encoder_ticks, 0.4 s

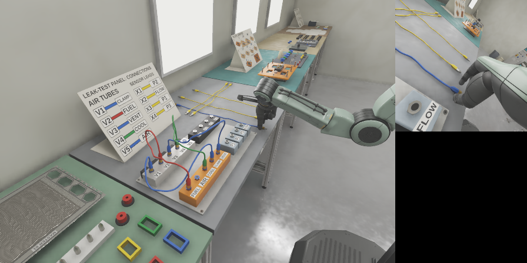R joints -5 17 92 -43 -105 79, 593 -90 879, 0 -7 -100, 6 -100 7, 17, tips 20 31 149, 20 81 150, 8 52 90, -13 49 79. Torso joints 692. Base. Camera 374 808 1410, 45 -70 -55, -85 -53 -2
1986,2237,3092,1563,851,2948,17,20,31,149,20,81,150,8,52,90,-13,49,79,692,0,0,2048

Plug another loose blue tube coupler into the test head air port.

1988,2241,3054,1568,878,2971,13,20,35,148,20,78,150,7,52,89,-13,48,79,692,0,0,2048
